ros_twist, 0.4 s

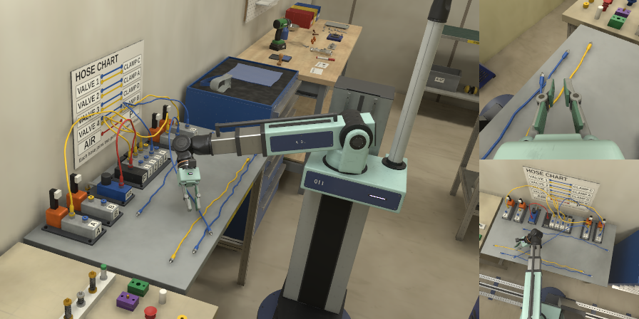R 368 -446 78, 66 49 -57, 60 -80 0, 17. Base. Camera 1712 33 1020, -86 -22 -46, -30 94 12

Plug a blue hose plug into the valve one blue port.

twist: {linear: {x: 0.012, y: 0.120, z: -0.049}, angular: {x: 0.00, y: 0.00, z: -0.09}}
gripper: {position: 0.017}
cmd_vel: {linear: {x: 0.000, y: 0.000}, angular: {z: 0.000}}
